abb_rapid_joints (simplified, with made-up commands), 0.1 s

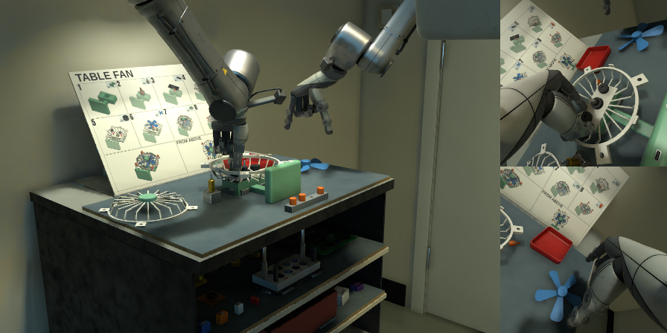R joints 81 59 -124 102 14 -32 111, 664 -261 112, 0 0 -100, 99 13 0, 74, tips 9 -10 133, 17 112 134, 6 47 80, -11 43 71. L joints 83 30 -125 97 15 -39 115, 622 3 63, 1 1 -100, -90 44 0, 14, tips 15 -29 134, 17 -71 135, 7 -48 72, -11 -44 66. Torso joints 834. Camera -245 675 346, 75 -62 -25, -64 -77 -2
T_ROB_R: MoveAbsJ [80.7,59.2,-123.7,102.4,14.3,-32.0,111.5], v10, fine, tool0;
T_ROB_R: g_MoveTo 73.5;
T_ROB_R: Set_thumb [8.8,-10.2,132.6];
T_ROB_R: Set_index [16.6,112.4,134.2];
T_ROB_R: Set_middle [6.3,46.7,79.7];
T_ROB_R: Set_ring [-10.8,43.5,71.3];
T_ROB_L: MoveAbsJ [83.4,29.6,-124.8,96.8,15.3,-38.8,114.5], v10, fine, tool0;
T_ROB_L: g_MoveTo 14.2;
T_ROB_L: Set_thumb [15.0,-28.8,133.9];
T_ROB_L: Set_index [16.9,-70.7,135.1];
T_ROB_L: Set_middle [7.1,-47.6,72.4];
T_ROB_L: Set_ring [-10.6,-43.7,65.6];
Set_torso [834.4];

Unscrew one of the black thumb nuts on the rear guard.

T_ROB_R: MoveAbsJ [80.7,59.3,-123.7,102.5,14.3,-32.0,111.5], v10, fine, tool0;
T_ROB_R: Set_index [16.6,112.5,134.5];
T_ROB_R: Set_middle [6.3,46.7,79.8];
T_ROB_R: Set_ring [-10.8,43.7,70.6];
T_ROB_L: MoveAbsJ [82.6,31.7,-124.8,94.7,10.2,-29.4,109.9], v100, fine, tool0;
T_ROB_L: g_MoveTo 13.6;
T_ROB_L: Set_thumb [15.0,-30.0,133.9];
T_ROB_L: Set_index [16.1,-71.5,135.3];
T_ROB_L: Set_middle [7.1,-47.6,74.4];
T_ROB_L: Set_ring [-10.6,-43.7,70.6];
